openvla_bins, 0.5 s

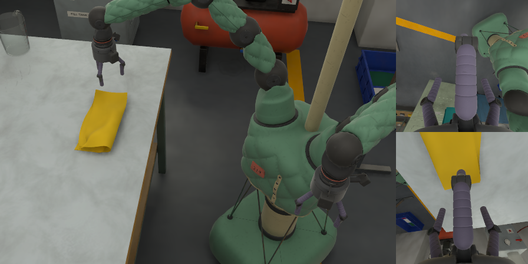R -331 -207 1654, -4 68 73, -97 15 -20, 92. L 311 203 1166, -4 68 74, -64 -58 50, 102. Camera 2027, 4 -68 -73

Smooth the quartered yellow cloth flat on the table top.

125 158 104 124 151 164 213 128 128 128 128 128 128 255
